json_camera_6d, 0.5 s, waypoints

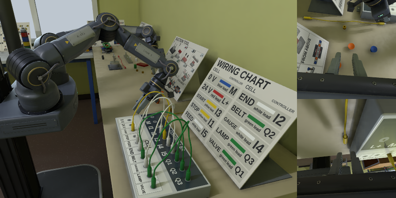R -50 45 927, -63 78 0, 40 32 -86, 19. L 45 -143 1122, 19 95 -24, -96 13 -26, 26. Base. Camera 1267, 0 -91 -42
{"right": {"position": [-0.050, 0.045, 0.927], "rotation": [0.669, 0.538, 0.513, 0.401, 0.319, -0.858], "gripper": 0.019}, "left": {"position": [0.045, -0.143, 1.122], "rotation": [0.220, -0.275, -0.936, -0.957, 0.127, -0.262], "gripper": 0.026}, "base": [0.000, 0.000, 0.000]}

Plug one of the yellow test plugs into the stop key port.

{"right": {"position": [-0.049, 0.080, 0.941], "rotation": [0.667, 0.536, 0.517, 0.408, 0.318, -0.856], "gripper": 0.019}, "left": {"position": [0.045, -0.143, 1.122], "rotation": [0.219, -0.275, -0.936, -0.957, 0.127, -0.261], "gripper": 0.026}, "base": [0.000, 0.000, 0.000]}
